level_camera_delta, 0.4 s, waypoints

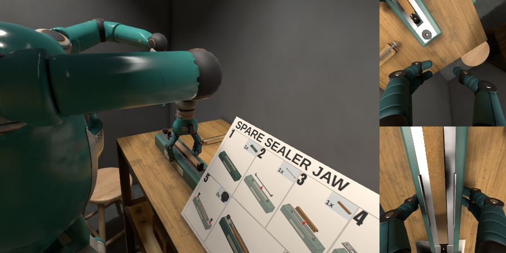R 2 445 714, 1 100 -1, 88 0 48, 74, tips 0 -50 145, 12 41 147, -12 41 147. L -114 327 920, 0 100 0, -99 0 16, 40, tips 0 29 145, 12 -28 147, -12 -28 147. Base. Camera 486, 2 42 91, 100 -5 0

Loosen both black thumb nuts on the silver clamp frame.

R485498525501500501485t500528497i500479497m500478496 L500501502500500500501t500500500i500500500m500500500 B500500500
